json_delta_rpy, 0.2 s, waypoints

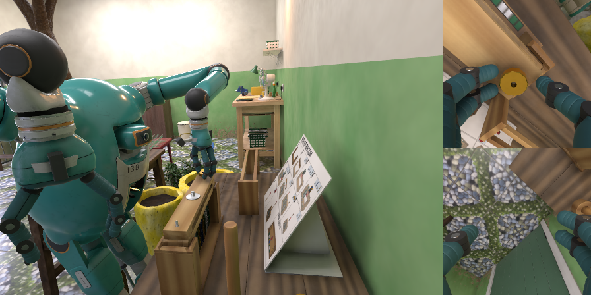R 310 -462 294, 0 0 -100, 68 74 0, 84, tips 0 -51 145, 12 50 147, -12 50 147. L 350 35 197, 0 0 -100, -73 69 0, 40, tips 0 29 146, 12 -28 146, -12 -28 146. Base. Camera 589 -726 504, -21 94 -28, 98 20 -6

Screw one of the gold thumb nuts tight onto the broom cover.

{"right": {"position": {"x": 0.1, "y": 0.0, "z": -0.6}, "rotation": {"roll": 0.0, "pitch": 0.1, "yaw": 0.0}, "grip": 0.67, "thumb": {"thumb_x": 0.0, "thumb_y": -0.2, "thumb_z": 0.0}, "index": {"index_x": 0.0, "index_y": 0.4, "index_z": -0.1}, "middle": {"middle_x": 0.0, "middle_y": 1.0, "middle_z": -0.2}}, "left": {"position": {"x": 0.1, "y": -1.4, "z": 0.0}, "rotation": {"roll": 0.0, "pitch": 0.0, "yaw": 24.5}, "grip": 0.32, "thumb": {"thumb_x": 0.0, "thumb_y": 0.1, "thumb_z": 0.0}, "index": {"index_x": 0.0, "index_y": -0.2, "index_z": 0.0}, "middle": {"middle_x": 0.0, "middle_y": 0.2, "middle_z": 0.0}}}
